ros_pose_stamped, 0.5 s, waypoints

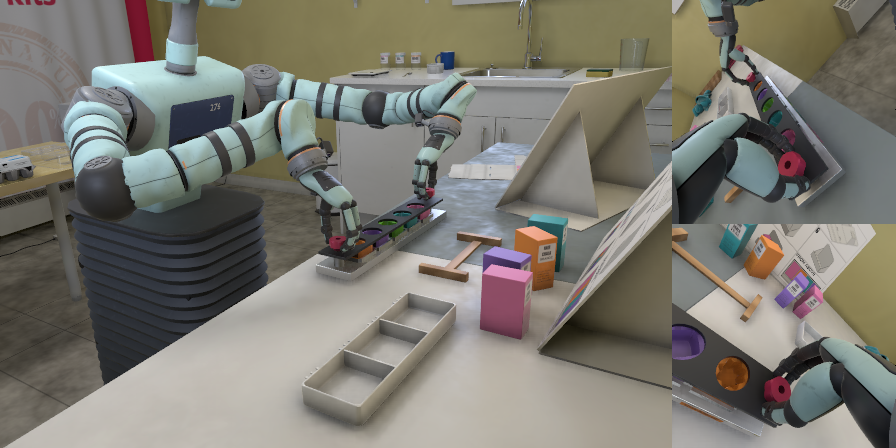R 608 -177 58, -2 0 -100, 96 -26 -2, 28, tips 12 19 105, 20 60 106, 4 60 106. L 623 133 58, 0 2 -100, 1 100 2, 29, tips 15 -19 105, 20 -59 106, 6 -61 105. Base. Camera 1070 -879 384, -52 78 -33, 84 54 -5
right_pose: {position: {x: 0.6076, y: -0.1774, z: 0.0582}, orientation: {x: -0.795, y: -0.607, z: 0.008, w: 0.004}}
right_gripper: {position: 0.0283}
right_thumb: {thumb_x: 0.0116, thumb_y: 0.0189, thumb_z: 0.1048}
right_index: {index_x: 0.0202, index_y: 0.0597, index_z: 0.1055}
right_middle: {middle_x: 0.0045, middle_y: 0.0601, middle_z: 0.1057}
left_pose: {position: {x: 0.6228, y: 0.1328, z: 0.0578}, orientation: {x: -0.005, y: -1.000, z: -0.008, w: 0.001}}
left_gripper: {position: 0.0287}
left_thumb: {thumb_x: 0.0149, thumb_y: -0.0188, thumb_z: 0.1049}
left_index: {index_x: 0.0198, index_y: -0.0591, index_z: 0.1055}
left_middle: {middle_x: 0.0058, middle_y: -0.0610, middle_z: 0.1052}
base: {forward: 0.0000, left: 0.0000, turn_left: 0.000}

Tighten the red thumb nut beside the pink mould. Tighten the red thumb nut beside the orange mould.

right_pose: {position: {x: 0.6074, y: -0.1802, z: 0.0591}, orientation: {x: -0.338, y: -0.941, z: 0.004, w: 0.004}}
right_gripper: {position: 0.0311}
right_thumb: {thumb_x: 0.0124, thumb_y: 0.0173, thumb_z: 0.1048}
right_index: {index_x: 0.0202, index_y: 0.0601, index_z: 0.1055}
right_middle: {middle_x: 0.0055, middle_y: 0.0609, middle_z: 0.1057}
left_pose: {position: {x: 0.6211, y: 0.1308, z: 0.0589}, orientation: {x: 0.537, y: -0.844, z: -0.001, w: 0.000}}
left_gripper: {position: 0.0301}
left_thumb: {thumb_x: 0.0128, thumb_y: -0.0179, thumb_z: 0.1049}
left_index: {index_x: 0.0199, index_y: -0.0604, index_z: 0.1055}
left_middle: {middle_x: 0.0057, middle_y: -0.0614, middle_z: 0.1052}
base: {forward: -0.0002, left: -0.0001, turn_left: 0.000}
